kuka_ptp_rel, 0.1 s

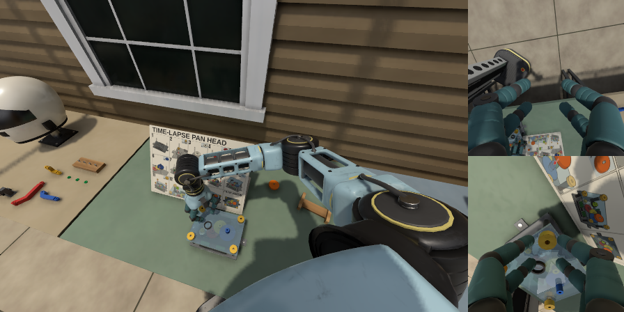R joints 61 29 -84 98 -110 89 -30, 398 -73 88, -12 -2 -99, 16 -99 0, 29, tips 19 -23 131, 19 23 131, -19 22 130, -19 -22 131. L joints 96 120 -68 126 -75 113 44, 236 473 371, 0 0 -100, 82 57 0, 40, tips 19 28 131, 19 -28 131, -19 -28 131, -19 27 131. Torso joints 797. Base. Head -30 48. Camera 121 -38 675, 58 -34 -74, -50 -87 0

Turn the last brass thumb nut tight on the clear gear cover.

R: PTP_REL {A1 1.33, A2 -0.13, A3 -1.53, A4 0.07, A5 -0.06, A6 -0.13, A7 -10.94}
R: GRIP(29.0)
L: GRIP(40.4)
